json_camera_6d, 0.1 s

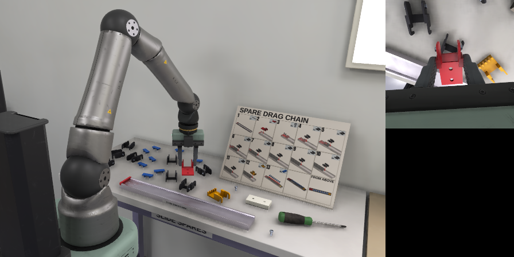R -19 123 1188, -2 95 33, 100 1 5, 42. Base. Camera 603, 2 -95 -32
{"arm": {"position": [-0.019, 0.123, 1.188], "rotation": [-0.046, -0.327, 0.944, 0.999, 0.005, 0.051], "gripper": 0.042}, "base": [0.000, 0.000, 0.000]}

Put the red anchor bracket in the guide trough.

{"arm": {"position": [-0.029, 0.121, 1.186], "rotation": [0.102, -0.318, 0.943, 0.994, 0.060, -0.087], "gripper": 0.032}, "base": [0.000, 0.000, 0.000]}
